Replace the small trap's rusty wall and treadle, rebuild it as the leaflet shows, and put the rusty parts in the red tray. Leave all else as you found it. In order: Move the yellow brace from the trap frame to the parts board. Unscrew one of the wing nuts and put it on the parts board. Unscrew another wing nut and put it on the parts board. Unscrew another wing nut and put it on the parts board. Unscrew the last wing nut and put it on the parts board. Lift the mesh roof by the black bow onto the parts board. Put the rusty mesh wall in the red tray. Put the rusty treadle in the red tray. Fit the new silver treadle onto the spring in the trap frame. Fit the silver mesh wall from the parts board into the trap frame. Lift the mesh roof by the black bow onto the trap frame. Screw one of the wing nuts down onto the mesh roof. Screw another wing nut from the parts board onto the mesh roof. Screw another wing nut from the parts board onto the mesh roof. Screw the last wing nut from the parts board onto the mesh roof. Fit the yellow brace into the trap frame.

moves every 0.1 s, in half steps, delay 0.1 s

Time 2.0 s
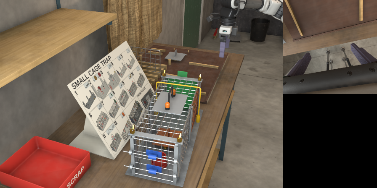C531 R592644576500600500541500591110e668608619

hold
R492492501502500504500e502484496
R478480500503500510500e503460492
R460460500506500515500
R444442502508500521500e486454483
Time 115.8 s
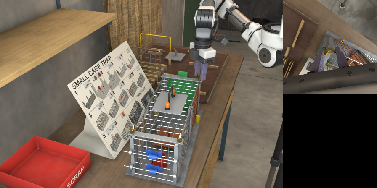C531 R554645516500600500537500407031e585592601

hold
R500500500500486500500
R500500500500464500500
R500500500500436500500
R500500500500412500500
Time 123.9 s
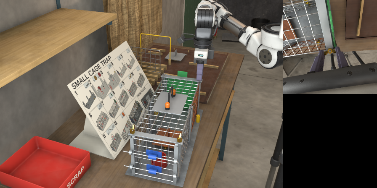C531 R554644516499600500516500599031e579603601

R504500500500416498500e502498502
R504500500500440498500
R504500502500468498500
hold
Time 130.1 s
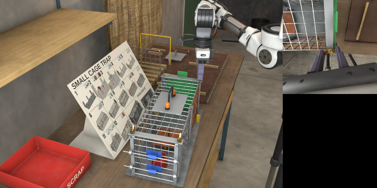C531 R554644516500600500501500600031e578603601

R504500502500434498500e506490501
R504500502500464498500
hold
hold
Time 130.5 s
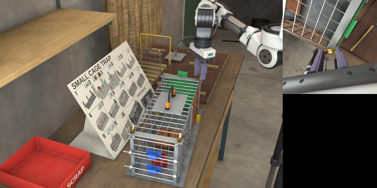C531 R554644516499600500463500593031e579602601

hold
hold
R500500500500500500500
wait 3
R500500500500500500515
R500500500500500500512
hold
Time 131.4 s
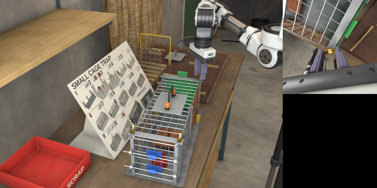C531 R554644516499600500462500593032e579602601

hold
R500500500500504500500
R502500502500522498500
R504500502500546498500
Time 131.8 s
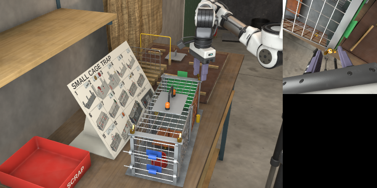C531 R554644516500600500465500594043e579602601

R502500500500574500500
R500500500500594500500
R500502500500606500500e520466500
R500500500500610500500e506490501
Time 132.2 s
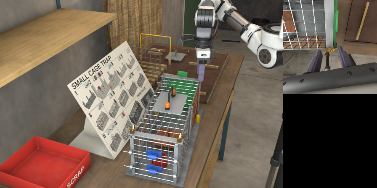C531 R554644516500600500519500598043e583595601

R500500500500610500500e502498500
R498500500500610500500e500504502
R500500500500610500500e504496500
R500500500500608500500e502498502
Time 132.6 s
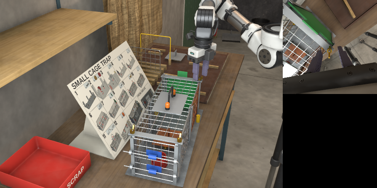C531 R554644516500600500582500557043e584593601

R500500500500608500500e502496502
R500500500500610500500e500500502
R500500500500610500500e498504500
R500500500500610500500e498504500
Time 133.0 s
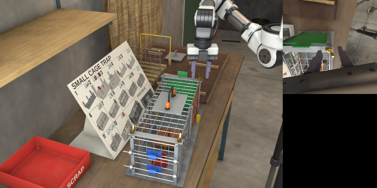C531 R554644516500600500598500483043e584593601

R500500500500610500500e504496500
R500500500500608500500e500500500
R500500500500592500500e502498500
R500500500500570500500e500498500
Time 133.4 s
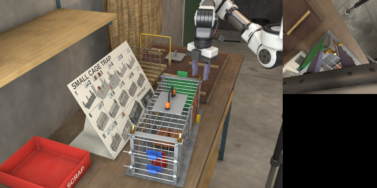C531 R554644516500600500559500420043e584593601

R500500500500540500500
R500500500500516500500e498504500
hold
hold
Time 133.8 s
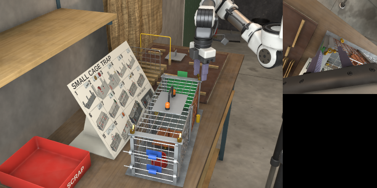C531 R554644516500600500537500407043e585593601

R500500500500500500460
R502500500500500500460
R500500500500500500460
R500500500500500500461
hold
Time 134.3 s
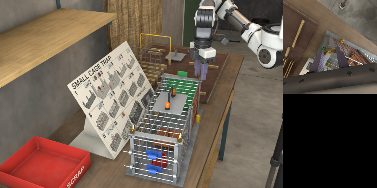C531 R554644516500600500537500407031e584593601

hold
R500500500500496500500
R500500500500478500500
R500500500500454500500
R500500500500426500500
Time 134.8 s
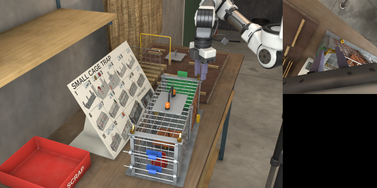C531 R554644516500600500543500409031e584594601

R500498500500404500500
R500498498500392500500e480532498
R500498498500390500500e490518499
R500498498500390502500e498502500
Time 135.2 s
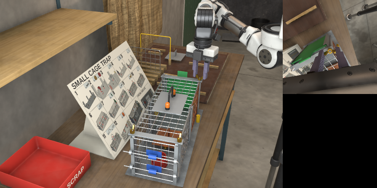C531 R554644516500600500587500451031e579602601

R502498500500390500500e500498502
R502498498500392500500e498500500
R502498498500392500500e502496500
R502498498498390500500e500502500
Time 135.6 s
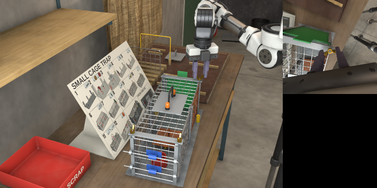C531 R554644516500600500597500526031e579603601

R502498498500390500500e502498502
R502498500500390500500e500498502
R504498500498390500500e500504502
R504498500500390500500e502496502
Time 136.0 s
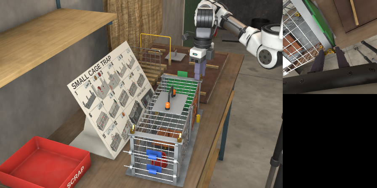C531 R554644516500600500551500586031e579603601

R504498500500392500500e500504500
R504498500500408498500e506494501
R504498502500428498500e504496502
R504498502500458500500
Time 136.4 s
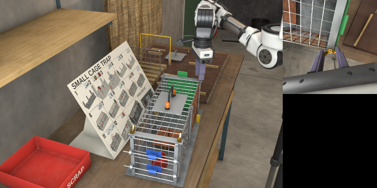C531 R554644516500600500480500598031e579603601

hold
hold
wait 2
R500500500500500500500
hold
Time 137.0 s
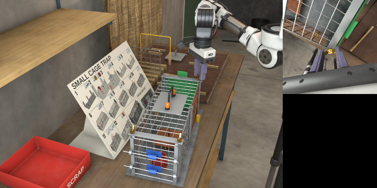C531 R554644516499600500462500593031e579603601

hold
hold
R502500500500500500515
R500500500500500500512
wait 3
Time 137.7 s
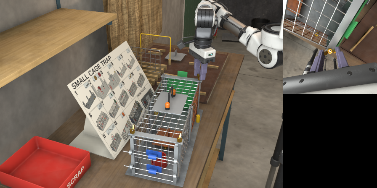C531 R554644516499600500462500592038e578603601

hold
R502500500500508500500
R504500502500530498500
R504500502500556498500
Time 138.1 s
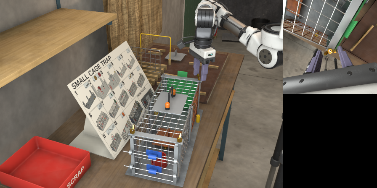C531 R554644516499600500466500594043e579603601

R500498500500582500500
R500500500500600500500
R500500502500608500500e520470500
R500500502500608500500e508490501
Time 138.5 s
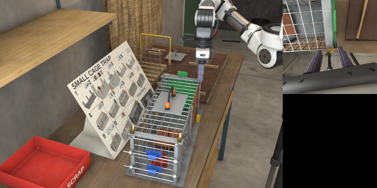C531 R554644516500600500525500597043e583595601

R500500500500608500500e504494500
R500498498500610500500e500498500
R500498500500610500500e498506502
R500500500498610500500e500502502
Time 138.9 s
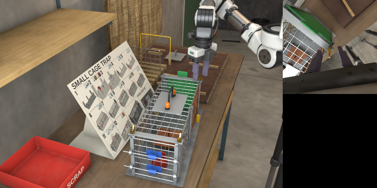C531 R554644516500600500586500552043e584593601

R500502500500610500500e500502502
R500500500500610500500e504494500
R500500500500608500500e502498500
R500500500500608500500e496506502
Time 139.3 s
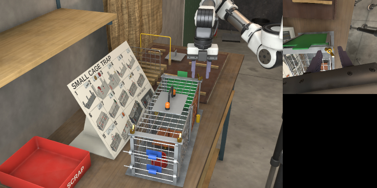C531 R554644516500600500597500477043e584593601

R502500500500610500500e498502500
R500500500500604500500e498504500
R500500500500586500500e504494500
R500500500500562500500e500500500
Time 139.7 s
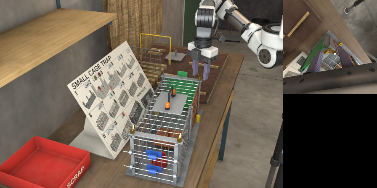C531 R554644516500600500556500417043e584593601

R500500500500534500500
hold
hold
R500500500500500500460
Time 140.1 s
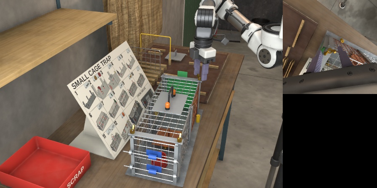C531 R554644516500600500537500407043e584593601

R500500500500500500460
R500500500500500500460
hold
R500500500500500500490
R500500500500500500490
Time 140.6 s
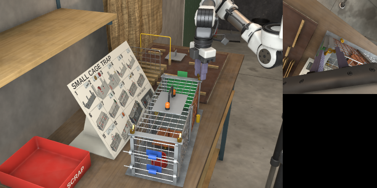C531 R554644516500600500537500407031e585593601

R500500500500498500490
R500500500500482500500
R500500500500460500500
R500500498500430500500
R500500498500408500500
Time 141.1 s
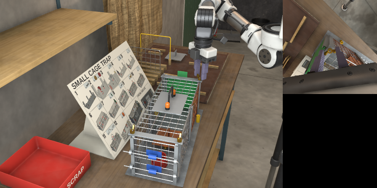C531 R554644516500600500554500416031e583595601

R500500498500394500500e476540499
R500500498500390500500e484526498
R500500498500390500500e496506500
R500500498500390500500e498502500
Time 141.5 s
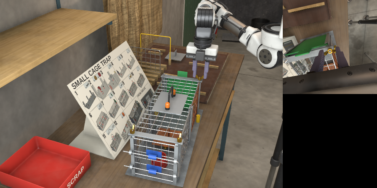C531 R554644516500600500597500474031e579603601

R502500498500390500500e500500500
R502500498500390500500e502498500
R502500498500390500500e498504500
R502500498500390500500e502498502
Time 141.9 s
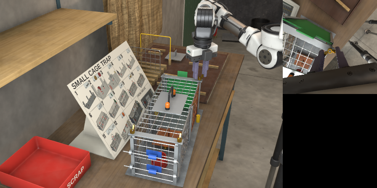C531 R554644516500600500587500549031e579603601

R504500498500390500500e500500502
R504500498500390500500e500500502
R504500500500388500500e502498502
R504500500500390500500e498504502
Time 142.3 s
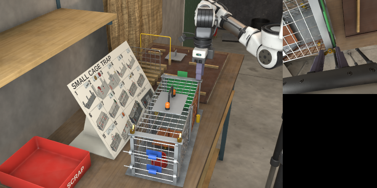C531 R554644516500600500528500596031e578603601

R504500500500404498500e504496502
R504500500500422498500e504496502
R504502500500452498500
R504502502500478498500
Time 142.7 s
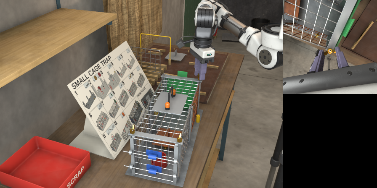C531 R554644516500600500467500594031e579602601

hold
hold
hold
R500500500500500500500
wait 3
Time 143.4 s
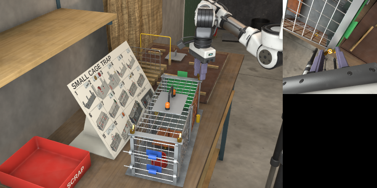C531 R554644516500600500462500592031e578603601

R500500500500500500514
R500500500500500500512
hold
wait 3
R500500500500504500500
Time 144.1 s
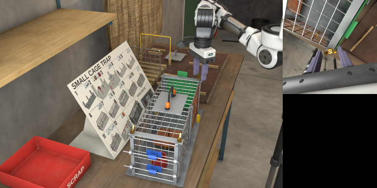C531 R554644516500600500462500592043e578603601

R502500502500526500500
R504500502500550500500
R504500502500578500500
R502500500500596500500
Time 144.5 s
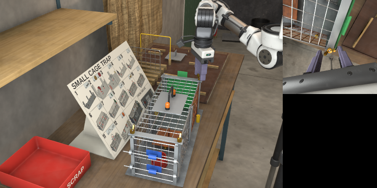C531 R554644516500600500485500599043e580601601

R500500500500606498500e520468500
R498500500498610500500e512482499
R498500500498610500500e504496502
R500500500500610500500e500498500
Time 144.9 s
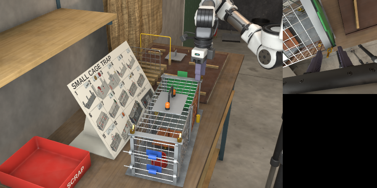C531 R554644516500600500556500583043e584594601

R502500498500610500500e498502500
R500500498500610500500e498502500
R500500500500608500500e500502500
R500500500500608500500e500502500
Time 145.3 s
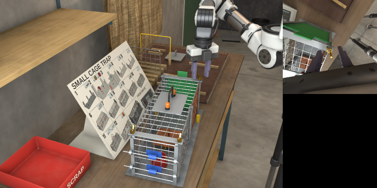C531 R554644516500600500598500519043e584593601

R500500500500610500500e500504500
R500498500500610500500e498502500
R500500500500610500500e504494502
R500500500500606500500e500498502
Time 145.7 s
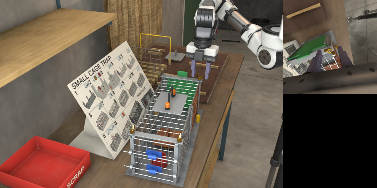C531 R554644516500600500584500445043e584594601

R502500500500590500500e502496500
R500500498500568500500e500500500
R500500500500538500500
R500500500500514500500
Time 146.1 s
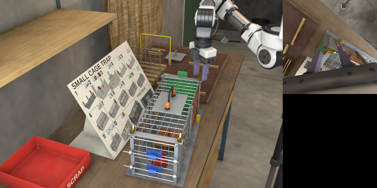C531 R554644516500600500540500408043e584593601

hold
hold
R500500500500500500460
R500500500500500500460
R500500500500500500460
